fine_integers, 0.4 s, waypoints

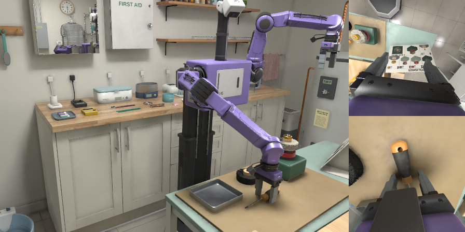R 556 -200 32, 0 1 -100, 100 -2 0, 59. L 400 430 506, 0 0 -100, 0 100 0, 94. Base. Camera 1137 -1088 657, -77 56 -29, 58 81 2
55624,-20004,3189,-22411,-22012,-113,5888,40044,43013,50563,5,31410,-3,9400,0,0,0

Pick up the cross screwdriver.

55633,-19994,3155,-22413,-22010,-122,26,40045,43024,50558,5,31410,-3,9400,4,0,4
